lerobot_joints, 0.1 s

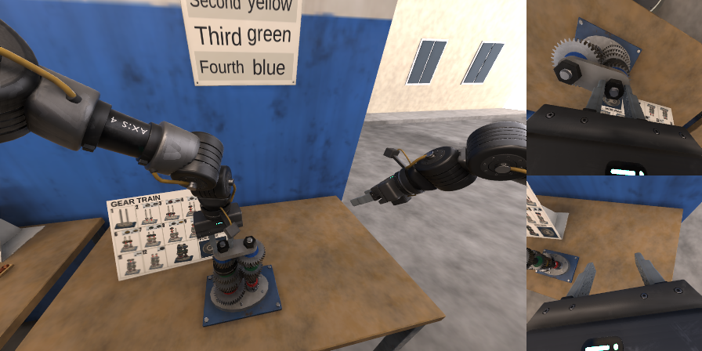R joints 139 76 -122 123 -61 2 -65, 511 -412 1116, 59 26 -76, 40 -92 0, 70. L joints 132 -4 -130 103 -40 32 -154, 478 28 1041, 0 0 -100, -17 99 0, 31. Torso joints 729. Base. Head -11 30. Camera 138 -18 1450, 85 -17 -50, -20 -98 0
{"right_j1.pos": 139.2, "right_j2.pos": 76.5, "right_j3.pos": -121.5, "right_j4.pos": 122.7, "right_j5.pos": -61.0, "right_j6.pos": 2.3, "right_j7.pos": -64.9, "right_grip.pos": 64, "left_j1.pos": 132.0, "left_j2.pos": -3.6, "left_j3.pos": -130.5, "left_j4.pos": 103.4, "left_j5.pos": -39.8, "left_j6.pos": 32.0, "left_j7.pos": -154.3, "left_grip.pos": 28, "t1.pos": 728.8, "forward.pos": 0.0, "left.pos": 0.0, "turn_left.pos": 0.0, "pan.pos": -11.4, "tilt.pos": 29.9}

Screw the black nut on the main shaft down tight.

{"right_j1.pos": 139.2, "right_j2.pos": 76.4, "right_j3.pos": -121.6, "right_j4.pos": 122.6, "right_j5.pos": -60.9, "right_j6.pos": 2.3, "right_j7.pos": -64.9, "right_grip.pos": 64, "left_j1.pos": 132.2, "left_j2.pos": -3.8, "left_j3.pos": -130.8, "left_j4.pos": 103.2, "left_j5.pos": -39.3, "left_j6.pos": 32.3, "left_j7.pos": -157.3, "left_grip.pos": 12, "t1.pos": 728.9, "forward.pos": -0.1, "left.pos": 0.0, "turn_left.pos": 0.0, "pan.pos": -11.4, "tilt.pos": 29.9}
